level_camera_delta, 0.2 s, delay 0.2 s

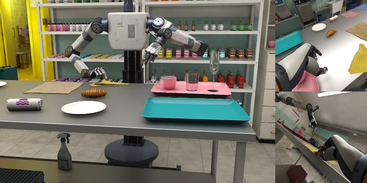R -218 369 1854, 55 50 -66, 33 -86 -38, 0, tips 15 37 126, 17 50 125, 6 43 74, -10 41 66, -21 39 59. L 38 237 1680, -40 90 14, 34 0 94, 32, tips 15 -15 124, 15 -79 125, 6 -43 75, -10 -40 66, -21 -39 59. Base. Camera 1288, 0 24 97, 100 1 0

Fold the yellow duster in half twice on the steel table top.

R500500500t501520493i503483493m501500495r499500495l501501495 L500500500500500500499t500500500i499500500m500500500r500500500l500500500 B500500500
